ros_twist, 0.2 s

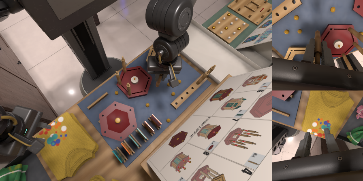R 441 -380 241, 0 0 -100, 57 -82 0, 31. L 532 56 176, 0 0 -100, -68 -73 0, 15. Base. Camera 666 -186 703, -28 23 -93, 67 74 -1

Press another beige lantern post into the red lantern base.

right_twist: {linear: {x: 0.000, y: 0.000, z: 0.000}, angular: {x: 0.00, y: 0.00, z: 0.00}}
right_gripper: {position: 0.031}
left_twist: {linear: {x: -0.072, y: -0.089, z: 0.000}, angular: {x: 0.01, y: -0.01, z: -0.61}}
left_gripper: {position: 0.000}
cmd_vel: {linear: {x: 0.000, y: 0.000}, angular: {z: 0.00}}
